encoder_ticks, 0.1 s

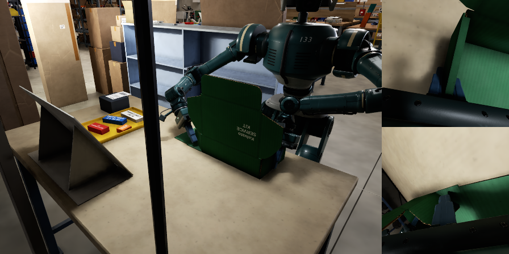R joints 39 46 -46 88 -87 63 -137, 508 -173 28, 16 68 -71, -32 -65 -69, 0. L joints 78 41 -102 115 -131 71 -97, 456 137 22, 40 -1 -92, 0 -100 1, 13. Torso joints 369. Base. Camera 1195 443 527, -66 -61 -43, -67 74 -1
2494,2571,1529,3052,1059,2770,488,0,2935,2517,889,3357,559,2860,950,13,369,0,0,2048

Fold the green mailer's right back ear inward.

2481,2601,1480,3203,882,2705,553,0,2922,2514,879,3346,531,2848,957,13,368,0,0,2048
